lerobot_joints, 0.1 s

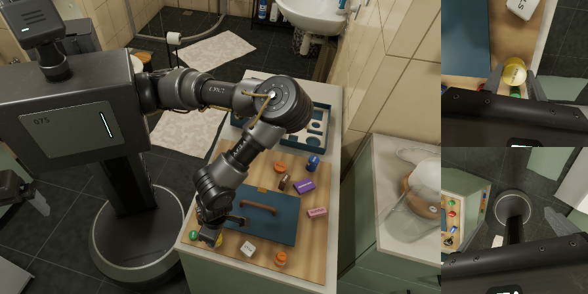R joints 131 19 -85 121 -84 43 -164, 371 -110 330, 0 0 -100, 0 -100 0, 110. L joints -61 143 37 128 -49 -1 40, 411 306 39, 0 0 -100, 77 -64 0, 44. Torso joints 643. Camera 741 224 868, -62 18 -77, 28 96 0
{"right_j1.pos": 131.4, "right_j2.pos": 19.4, "right_j3.pos": -85.3, "right_j4.pos": 120.9, "right_j5.pos": -83.8, "right_j6.pos": 42.8, "right_j7.pos": -164.5, "right_grip.pos": 100, "left_j1.pos": -61.1, "left_j2.pos": 142.8, "left_j3.pos": 36.6, "left_j4.pos": 128.4, "left_j5.pos": -49.3, "left_j6.pos": -1.4, "left_j7.pos": 39.9, "left_grip.pos": 40, "t1.pos": 643.1}

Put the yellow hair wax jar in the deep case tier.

{"right_j1.pos": 131.4, "right_j2.pos": 19.4, "right_j3.pos": -85.3, "right_j4.pos": 120.9, "right_j5.pos": -83.8, "right_j6.pos": 42.8, "right_j7.pos": -164.4, "right_grip.pos": 100, "left_j1.pos": -60.8, "left_j2.pos": 142.7, "left_j3.pos": 36.6, "left_j4.pos": 128.7, "left_j5.pos": -49.4, "left_j6.pos": -1.3, "left_j7.pos": 40.0, "left_grip.pos": 31, "t1.pos": 643.1}
